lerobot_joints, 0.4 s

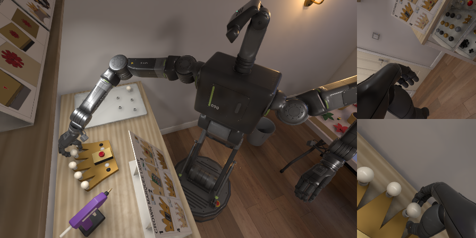R joints 61 73 -84 73 60 -36 45, 485 -584 60, -1 0 -100, 90 -45 0, 38, tips 15 20 124, 24 74 125, 6 73 125, -10 40 66, -21 39 60. L joints 39 138 -114 139 57 26 -30, 113 434 162, 36 27 -89, -77 63 -11, 60, tips 15 -9 124, 21 -84 125, 4 -84 125, -12 -85 122, -27 -84 111. Torso joints 374. Base. Camera 632 90 896, -58 -31 -75, -53 85 5
{"right_j1.pos": 60.6, "right_j2.pos": 72.8, "right_j3.pos": -84.4, "right_j4.pos": 73.0, "right_j5.pos": 60.4, "right_j6.pos": -35.5, "right_j7.pos": 44.9, "right_grip.pos": 40, "right_thumb_x.pos": 15.3, "right_thumb_y.pos": 20.2, "right_thumb_z.pos": 124.2, "right_index_x.pos": 23.5, "right_index_y.pos": 73.7, "right_index_z.pos": 125.3, "right_middle_x.pos": 6.3, "right_middle_y.pos": 73.5, "right_middle_z.pos": 125.5, "right_ring_x.pos": -9.7, "right_ring_y.pos": 40.3, "right_ring_z.pos": 65.8, "right_little_x.pos": -21.5, "right_little_y.pos": 39.0, "right_little_z.pos": 59.6, "left_j1.pos": 38.9, "left_j2.pos": 138.3, "left_j3.pos": -113.8, "left_j4.pos": 138.9, "left_j5.pos": 57.3, "left_j6.pos": 26.3, "left_j7.pos": -30.2, "left_grip.pos": 63, "left_thumb_x.pos": 15.3, "left_thumb_y.pos": -9.3, "left_thumb_z.pos": 124.4, "left_index_x.pos": 21.0, "left_index_y.pos": -84.5, "left_index_z.pos": 125.4, "left_middle_x.pos": 4.1, "left_middle_y.pos": -84.2, "left_middle_z.pos": 125.1, "left_ring_x.pos": -12.4, "left_ring_y.pos": -85.1, "left_ring_z.pos": 121.6, "left_little_x.pos": -26.6, "left_little_y.pos": -83.6, "left_little_z.pos": 110.7, "t1.pos": 374.3, "forward.pos": 0.0, "left.pos": 0.0, "turn_left.pos": 0.0}

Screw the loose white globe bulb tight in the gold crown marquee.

{"right_j1.pos": 60.3, "right_j2.pos": 73.6, "right_j3.pos": -84.3, "right_j4.pos": 70.1, "right_j5.pos": 75.2, "right_j6.pos": -29.8, "right_j7.pos": 22.5, "right_grip.pos": 40, "right_thumb_x.pos": 15.4, "right_thumb_y.pos": 20.5, "right_thumb_z.pos": 124.2, "right_index_x.pos": 24.2, "right_index_y.pos": 72.7, "right_index_z.pos": 124.6, "right_middle_x.pos": 6.3, "right_middle_y.pos": 73.5, "right_middle_z.pos": 124.9, "right_ring_x.pos": -9.6, "right_ring_y.pos": 40.3, "right_ring_z.pos": 66.1, "right_little_x.pos": -21.1, "right_little_y.pos": 39.6, "right_little_z.pos": 58.9, "left_j1.pos": 38.9, "left_j2.pos": 138.3, "left_j3.pos": -113.8, "left_j4.pos": 138.9, "left_j5.pos": 57.3, "left_j6.pos": 26.3, "left_j7.pos": -30.2, "left_grip.pos": 63, "left_thumb_x.pos": 15.4, "left_thumb_y.pos": -9.0, "left_thumb_z.pos": 124.4, "left_index_x.pos": 21.0, "left_index_y.pos": -84.1, "left_index_z.pos": 125.6, "left_middle_x.pos": 4.1, "left_middle_y.pos": -84.0, "left_middle_z.pos": 124.8, "left_ring_x.pos": -12.4, "left_ring_y.pos": -85.8, "left_ring_z.pos": 121.6, "left_little_x.pos": -27.5, "left_little_y.pos": -86.8, "left_little_z.pos": 109.2, "t1.pos": 374.3, "forward.pos": 0.1, "left.pos": 0.1, "turn_left.pos": 0.0}
